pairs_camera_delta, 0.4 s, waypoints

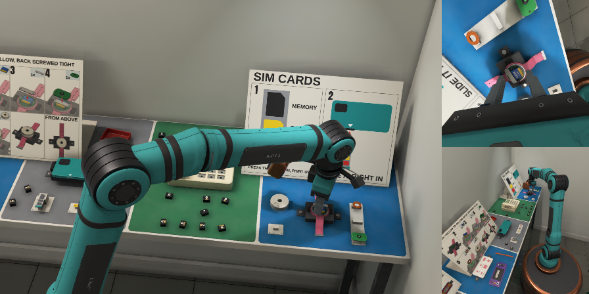R 268 149 1682, -2 73 69, -38 63 -68, 45. Camera 1312, 2 -72 -69

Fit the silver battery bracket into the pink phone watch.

position x=+1 y=-5 z=+2 rotation rx=-0.1 ry=+20.5 rz=+19.3 grip=+7
